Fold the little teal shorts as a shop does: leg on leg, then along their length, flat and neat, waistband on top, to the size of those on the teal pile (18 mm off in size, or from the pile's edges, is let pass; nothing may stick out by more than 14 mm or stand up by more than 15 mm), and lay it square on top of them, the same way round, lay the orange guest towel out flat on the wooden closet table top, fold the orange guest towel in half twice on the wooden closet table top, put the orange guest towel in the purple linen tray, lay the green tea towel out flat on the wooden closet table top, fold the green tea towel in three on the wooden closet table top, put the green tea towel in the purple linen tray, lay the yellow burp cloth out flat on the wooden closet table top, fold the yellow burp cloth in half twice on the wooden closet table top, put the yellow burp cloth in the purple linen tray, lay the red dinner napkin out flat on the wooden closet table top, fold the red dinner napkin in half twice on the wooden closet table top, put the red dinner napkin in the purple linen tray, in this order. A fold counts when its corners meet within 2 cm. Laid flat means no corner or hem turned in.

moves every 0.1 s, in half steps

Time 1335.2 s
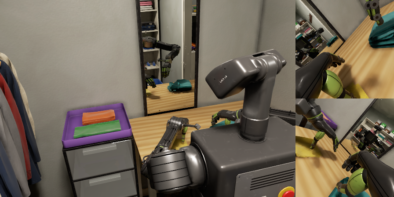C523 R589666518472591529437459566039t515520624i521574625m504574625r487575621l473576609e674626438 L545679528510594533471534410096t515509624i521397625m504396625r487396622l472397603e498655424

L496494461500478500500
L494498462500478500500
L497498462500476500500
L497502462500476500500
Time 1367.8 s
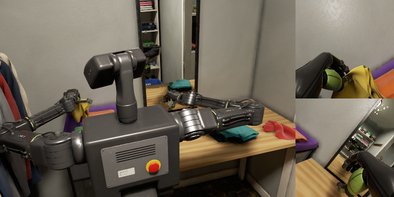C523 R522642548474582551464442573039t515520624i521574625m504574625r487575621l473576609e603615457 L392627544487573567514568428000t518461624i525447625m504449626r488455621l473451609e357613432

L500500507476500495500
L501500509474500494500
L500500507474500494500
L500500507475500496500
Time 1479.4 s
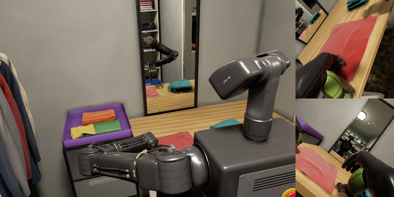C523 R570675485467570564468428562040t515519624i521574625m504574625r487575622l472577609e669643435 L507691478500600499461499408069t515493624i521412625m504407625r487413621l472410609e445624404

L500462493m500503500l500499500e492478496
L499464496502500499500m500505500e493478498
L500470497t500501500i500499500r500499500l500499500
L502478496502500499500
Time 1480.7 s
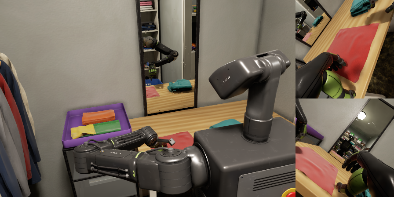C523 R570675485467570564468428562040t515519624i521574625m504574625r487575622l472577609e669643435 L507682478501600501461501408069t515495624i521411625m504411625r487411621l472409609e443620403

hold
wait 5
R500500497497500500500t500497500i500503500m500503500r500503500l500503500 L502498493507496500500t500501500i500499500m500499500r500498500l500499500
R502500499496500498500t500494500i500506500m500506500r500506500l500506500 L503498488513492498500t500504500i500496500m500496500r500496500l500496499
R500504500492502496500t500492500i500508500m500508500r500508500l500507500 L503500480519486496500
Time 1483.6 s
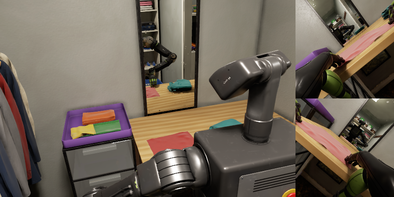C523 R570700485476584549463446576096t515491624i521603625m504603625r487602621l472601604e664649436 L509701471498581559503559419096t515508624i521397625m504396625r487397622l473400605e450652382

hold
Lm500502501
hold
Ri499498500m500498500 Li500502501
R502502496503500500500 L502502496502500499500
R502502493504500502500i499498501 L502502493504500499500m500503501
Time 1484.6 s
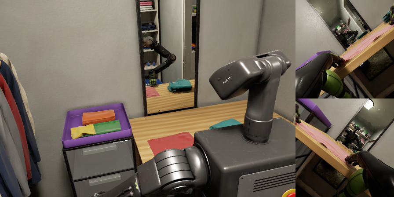C523 R571702483472577558467436569096t515491624i521603625m504603625r487602621l472601604e664653432 L510702468497574568503568426096t515508624i521398625m504397626r487397622l472400604e451655379

R503510483516502508500i500496501 L505510486516500501500t500495501i500503501m500501500r500504500l500502501
R502510486518500507500t500502501i500497501m500498501r500497500l500498501e493516488 L503510488516502501500t500499500i500502500m500503500r500501500l500499500
R502508486516500508500t500507502r500495500l500496502 L503508488514502499500t500494501m500502500r500502500l500501500
R499508486516500508500t500503500i500496500m500496500r500498500l500498501 L505508486514500499500t500488502i500506501m500504500r500502500
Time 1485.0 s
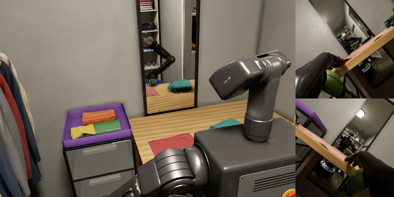C523 R571703480468567567472426560092t515495625i521602625m504603626r487599621l472599605e663656428 L511703467498565576502576435090t515504625i521399626m504398625r487400621l472402605e453658377

R499506486516500508500t500504501i500497501m500499500r500498500l500498501 L505508486514500499500t501477502i500510502m500507500r500503500l500501501
R501506487515500507500t500500499i500498500m500496500 L505506486516500501500t501479501i500511502
R501504487515500507500t500501500m500499500r500497500l500498501 L505508486513500501500t500492500i500507501m500504500r500502500l500501501
R499502488515500507500t500506501i500495501m500498500 L505508486510502500500t500505499i500503500m500501500r500503500l500503501
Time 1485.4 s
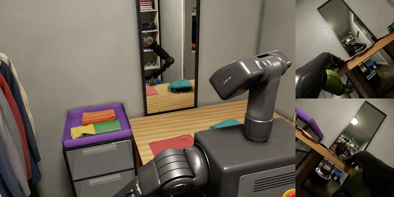C523 R571704478464556575476417550086t515498625i520598626m504600625r487597621l472597606e661661425 L512703464498555584502584445067t515486627i521404627m504403625r487404621l472403606e456661375

R500502490511500505500t500501500i501499500m500496500r500499500l500499500 L503506488508502501500t500513499i500500499r500503500l500503501
R500502493505500504500i501501499l500501500 L503506490t500509499i500501499r500503500l500502501
Rt500500499i500504499m500499500 L501504494t500503499i500502499m500501500
Rt500508501i500499500m500499500l500501500 L500502497500500500500t500498500i500503500
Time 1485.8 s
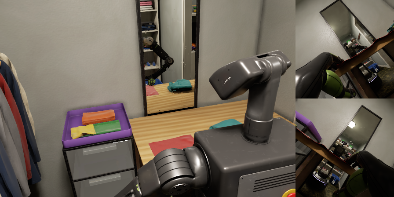C523 R571704477463553577478415548084t515499625i521599626m504598625r487596621l472598606e660661425 L512704463498553585501585447075t515493625i521403627m504403625r487406621l472405607e456662375

Rt500499499i500501499 L500502497t500503499i500496499m500502500r500499500l500499500
Lt500510499i500500499m500501500r500497500l500498499
Ri500501499
Ri500501499
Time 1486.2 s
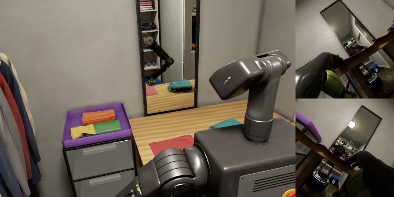C523 R571704477463553577478415548085t515498624i521598627m504598625r487596621l472597606e660661425 L512704463498553585502585448085t515502625i521402625m504402625r487404621l473405607e457662375

Rt500499500i500501499
Rt500502500i500503499m501500500r500499500l500499500 Li500502500
Rt500509501m500498500 Lt500499500i500503500m499503500r500502500l499500500
R500498500t500503500i501501499m500495500r500497500l500498501 L500498500t500496500m500502500r500505500l499502501
R500494500t500502500m500499500r500500501l500500501 L500494503t500485501i500509501m500505500
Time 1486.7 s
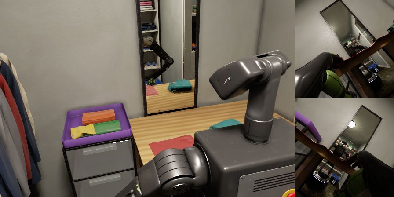C523 R571703477463553576478415548079t515502624i521597627m504596625r487595621l472596607e660661425 L512703463498553585502585447078t515497625i521404625m504404625r487407621l472407608e456662375

R500490503t500505500m500497500r500500501 L499492506t500496500i500507501m500511501r500505500l500504501
R498488504i500502499m500494500r500493500l500497501 L499488508t500496499i500507500m500506500r500506500l500505501
R496486505t500510500i500496498m500488500r500489500l500488502 L499488508t500494499i500512500m500512500r500506500l500507501
R496486505t500505500i500497498m500488500r500489500l500488502 L499486508t500499500i501500500m500503500r500503500l500503501
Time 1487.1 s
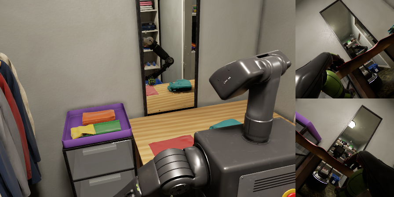C523 R570701478463553576478415548065t515510625i521593627m504588625r487587622l473586610e661661425 L512701465498553585501585447063t515491624i521413625m504413625r487413621l472414609e456661375

R498486504t500510500i500496498m500488500r500488500l500488500 L499486508t500490500i500506500m500504500r500505500l500503500
R498486504t500504500i500492499m500488500r500489500l500496500 L500484507t500495500i500506500m500505500r500506500l500506500
R498486504t500509500i500489500m500488500r500489500l500496500 L502484506t500490500i500511500m500512500r500512500l500511500
R500486503t500509500i500488500m500494500r500494500l500494500 L501486504t500490500i500512500m500512500r500512500l500511500e494492509
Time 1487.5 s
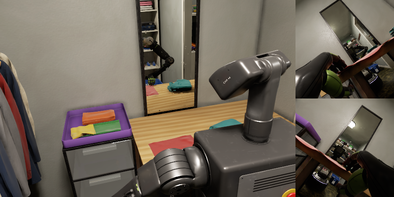C523 R570699479463553576478415548045t515518625i521583625m504574626r487573622l473578609e661660426 L512699466498553585501585447046t515483625i521421626m504422625r487423622l473422609e455660376

R500488503t500510500i500488500m500495500r500494500l500489500 L501488504t500490500i500512500m500512500r500512500l500511500
R498488504t500509500i500488500m500493500r500494500l500490500 L501486504r500505500l500503500
R497486502i500488500m500489500r500494500l500496500 L501486502t500491498i500505499m500504499r500505500l500504500
R498486501t500505500i500487500m500494500r500494500l500495500 L500486500t500496500i500506500m500505500r500505500l500505500
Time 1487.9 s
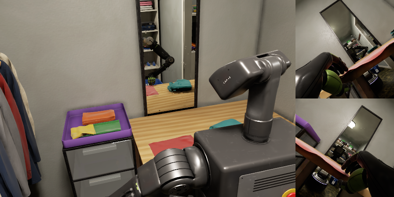C523 R569696480464553576478415548021t515529625i521566626m504564626r487565622l473568609e662659426 L512696467498553585501585447024t515471624i521433625m504432625r487433622l473431609e454659377

R500486500t500504500i500492500m500494500r500494500l500495500 L500486500t500491500m500510500l500507500
R500484500t500504500i500494500m500494500r500494500l500495500 L500484500t499500500i500501500m500501500r500504500l500504500
R499484498t500505500i500494500r500494500l500494500 L500484497t501489497i500507498m500503499r500505500l500505500
R499486498t500505500m500495500r500495500l500495500 L500484497t500502500i500505500m500505500r500505500l500506500
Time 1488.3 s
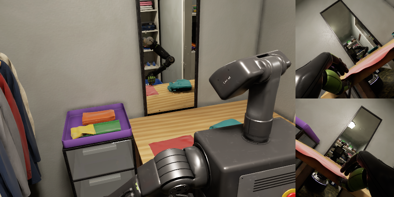C523 R569693480464553576477415548010t515533625i521559626m504558626r487559622l473561610e662658427 L512693467498553585501585447014t516466623i521438624m504437625r487438622l473437610e453658377

R500490500i500498499m500499499r500496500l500495500 Li500503501m500504501r500505500l500506500
Rt500506498i500496499m500497499r500493500l500493500 L500494500i500502501m500504500r500504500
Rt500502500i500499500m500499500r500497500l500497500 Lt500499500m500501500r500505500l500503500
Rt500505498i500497499m500498499r500496499l500496500 Lt501487497i500507498m500504499r500504500l500503500
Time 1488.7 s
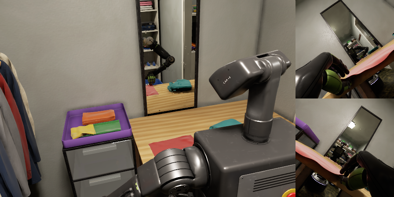C523 R569693480464553576478415548003t515538624i521555625m504556625r487553622l473555610e663658427 L512692467498553585501585447013t515469624i521442625m504441625r487444622l473442610e453658377

Rt500506498i500497499 Lt500495500i500506500m500505500r500505500l500506500
Ri500497499m500498499r500497500l500497500 Lt499502501m500505500r500505500l500506500
R500498500 Li500503501m500505500r500505500l500506500
Li500505499m500505500r500505500
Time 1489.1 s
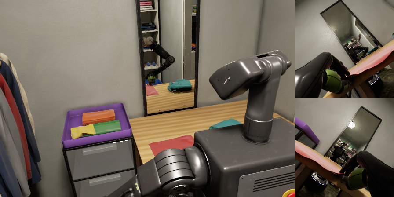C523 R569693480464553576478415548000t515540623i521554625m504554624r487550622l473552610e663658427 L512692467498553585502585447005t515469625i521448626m504448625r487451622l472450610e453658377

Li500506499m500505500r500504500
Li500505499m500505500
Lt501489498m500501499
R501496502e498496507 L500496500t501488498i499503499m500501499l500501500
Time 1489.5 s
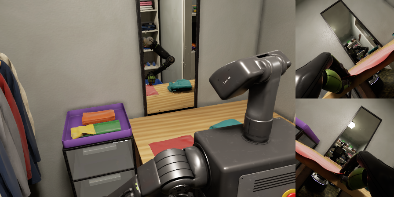C523 R569693480464553576478415548000t515540623i521554625m504554624r487550622l473552610e663658427 L512692467498553585502585447000t515467625i521452625m504452625r487453622l473450610e453658377

R500490503 L500490500t501489498
R501482504 L498482504i500503499
R499476506t501504499 L498474507t501490497i500504498m500502499
R499474506i500497499 L498470507
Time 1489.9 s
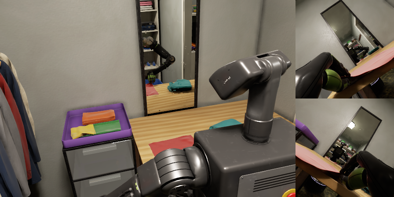C523 R569689481464553576478415548000t515541623i521554625m504554624r487550622l473552610e663656428 L512688468498553585502585447000t515464625i521451625m504452624r487453622l473451610e452657377

R499476506 L498474504t501490497i499505498
R500480503 L498478501t501489497i499507498
R500488500 L500486500m500502499
Lt501487496i499508497
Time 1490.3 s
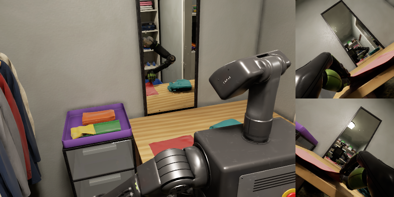C523 R569686482464553576478415548000t515541623i521554625m504554624r487550622l473552610e664655429 L511685468498553585502585447000t515464625i521451625m504453624r487453622l473451610e451655377

Lt501486495i499508497m501503499
Lt502484495i499509497
Rt501504499 Lt502483494i499509496
Lt502482494i499510496m500504499
Lm500504498
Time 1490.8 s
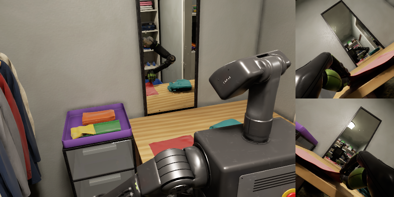C523 R569686482464553576478415548000t515541623i521554625m504554624r487550622l473552610e664655429 L511685468498553585502585447000t515463624i522450626m504453625r487453622l473451610e451655377

L500500500
hold
Li498511496
hold
Lm500505498
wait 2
Lt502481494i498511496
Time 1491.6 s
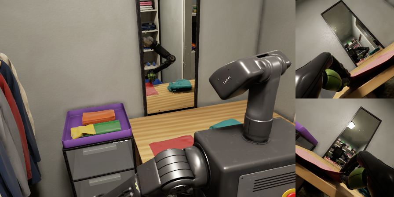C523 R569686482464553576478415548000t515541623i521554625m504554624r487550622l473552610e664655429 L511685468498553585502585447000t515463625i521451625m504454625r487453622l473451610e451655377

hold
hold
hold
R500496500
R500492500 L502494499498500501500t503482493
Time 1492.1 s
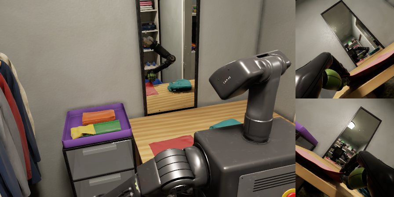C523 R569685482464553576478415548000t515541623i521554625m504554624r487550622l473552610e664655429 L511685468498553585501585447000t514463625i520449626m504453625r487453622l473451610e451655377

R498486501499500498500 L500488500497500500500
R498480501496500498500 L500478503496500501500
R498474504496500498500 L499474506494500499500
R497472510495500496500 L498474507494500499500
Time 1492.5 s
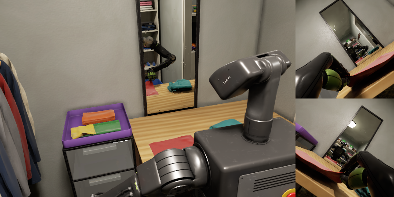C523 R568681483464556575476417550000t515541623i521554625m504554624r487550622l473552610e665654429 L511681469498556583502583444000t514463625i520450626m504453625r487453622l473451610e450654377

R497472512493500498500 L497474510494500499500
R497472512493500498500e503480518 L498472511493500500500
R497472512492500496500 L497472512491500501500
R496470515491498494500 L496472515490500500500
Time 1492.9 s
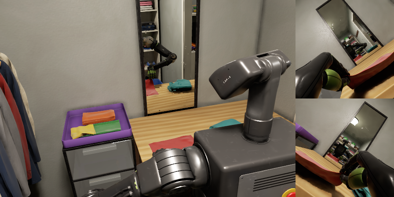C523 R567676486466561571474421555000t515541623i521554625m504554624r487550622l473552610e665650433 L510676472498561579502579439000t514463625i520450626m504453625r487453622l473451610e448651379

R496470518489498495500 L496472518489498498500
R494472522489500495500 L497472520487498499500e491480524
R493474525489500495500 L494472522487500499500
R493476525488500494500 L493474525487500499500
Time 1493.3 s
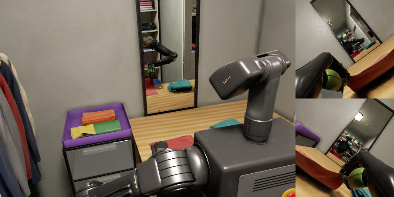C523 R566671491468568566471427561000t515541623i521554625m504554624r487550622l473552610e665646437 L509671477498568573503573432000t514463625i520450626m504453625r487453622l473451610e446647383

R494478526488500494500 L493478525487500499500
R493480528488498494500 L494480526486500501500
R491480529488498494500 L493480528486500501500
R491482529485500493500 L494480529484500499500
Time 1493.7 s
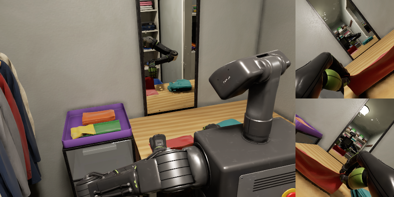C523 R564667497471576559467434568000t515542623i521554625m504554624r487550622l473552610e663641442 L508667483498576565503566424000t514463625i520450626m504453625r487453622l473451610e446643388

R490484530485500493500 L492484530484498499500
R491488531487500492500e484470529 L491488529484498499500
R491492531487500492500 L490492530484500499500
R492494533485500493500 L491494531483500500500
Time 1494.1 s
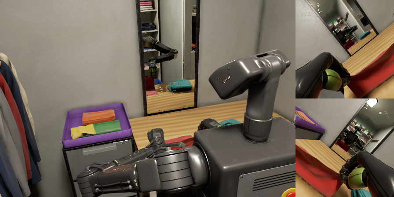C523 R562666504475583550463444574000t515542623i521554625m504554624r487550622l473552610e660636448 L505666489498583556504556417000t514463625i520450626m504453625r487453622l473451610e446638394

R490494534485498493500 L491494531483500500500
R490492534484498492500t501504498m500499500 L494492532483498500500t503480492i500513494m501505497
R489492533484500492500 L494494532484498499500t503482493i500512495e508476534
R489494533485500493500 L494496532484500499500
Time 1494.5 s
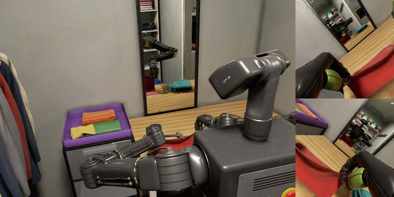C523 R560665511480590540460455580000t514542623i521554625m504553624r487550622l473552610e655630453 L504666496498589545505545411000t515462624i520449626m504453625r487453622l473451610e447634401

R491498531485500493500t501503499 L491498531483500500500
R492502530485498493500 L492502530483500500500
R494504532487498492500 L492504530484500499500
R494506532487500492500e471476521 L492506530484500499500
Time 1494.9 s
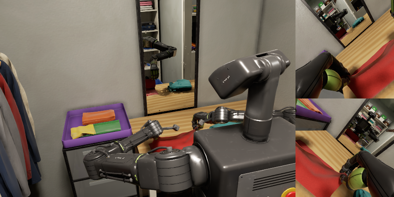C523 R558667518485594530457467584000t514541623i521554625m504553624r487550622l473552610e650626457 L502667503499594533505533406000t515462624i520449626m504453625r487453622l473451610e450630408

R492508530484500492500t501504499 L491508529484498499500
R491510529484500492500 L493510528484498499500
R490510527487500492500 L493512528484498499500
R493514525488500494500 L493514525484500499500
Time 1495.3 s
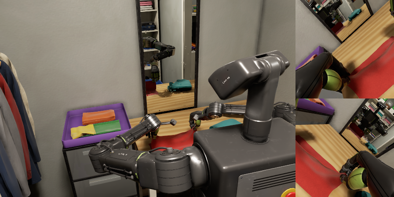C523 R556670524490598519455479587000t514542623i521554625m504553624r487550622l473552610e643622461 L500670509499598521506521402000t515462624i520449626m504453625r487453622l473451610e453628414

R493516525486500495500 L492516523484500499500
R493518525487498492500 L492516523486500501500
R492518523487498492500 L497518522486500501500
R495518521488500494500 L495518521486498501500e526490528
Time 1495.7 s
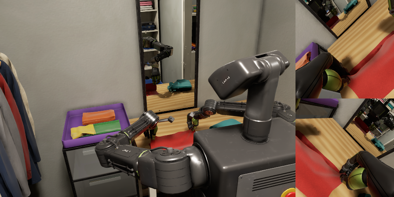C523 R555674530495600508454491588000t514542623i521554625m504553624r487550622l473552610e635621463 L499675514499600510506510401000t515462624i520449626m504453625r487453622l473451610e458627419

R497520520488500494500 L496518518487498499500
R497522517488500494500 L496520515487500499500
R496522515490500493500 L496522515487500499500
R496522515491500494500 L495520514487500499500
